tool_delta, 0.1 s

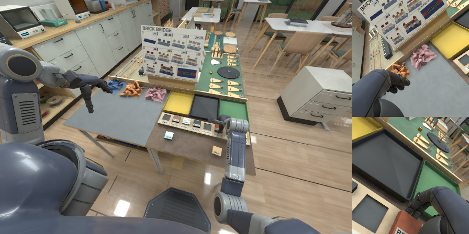R 268 605 402, -2 100 7, 28 -6 96, 44, tips 15 15 124, 24 74 125, 6 74 126, -10 43 56, -22 42 50. L -306 330 353, 0 100 0, -26 0 -97, 96, tips 15 12 123, 21 -106 124, 4 -106 125, -13 -107 122, -28 -104 102. Base. Head 15 51. Camera 648, 0 78 62, 100 0 0

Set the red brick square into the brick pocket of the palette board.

R498498500500500500485t499510499i499494499m500495499r500499500l500500500 L500500500500500500500
